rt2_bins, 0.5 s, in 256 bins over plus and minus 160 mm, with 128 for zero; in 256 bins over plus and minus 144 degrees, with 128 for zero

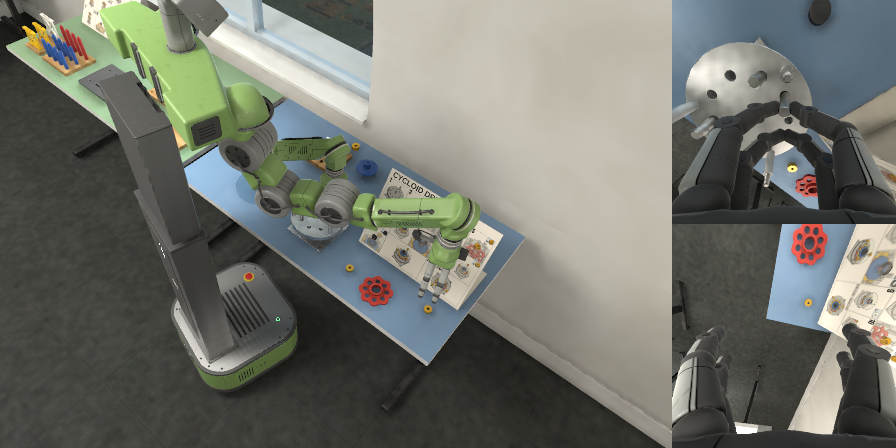R 371 -648 345, 0 0 -100, 87 49 0, 126, tips 18 -74 147, 18 74 147, -18 74 147, -18 -74 147. L 401 -132 122, -1 0 -100, 90 -43 0, 7, tips 19 12 145, 18 -11 146, -18 -4 145, -18 6 145. Base. Camera -302 -1072 1462, 38 50 -78, 82 -57 4

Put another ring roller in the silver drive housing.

0 128 128 128 128 128 128 0 128 128 128 128 128 128 128 128 128 128 128 128 128 128 124 128 128 128 255 128 128 128 128 128 128 128 128 128 128 128 128 128 128 128
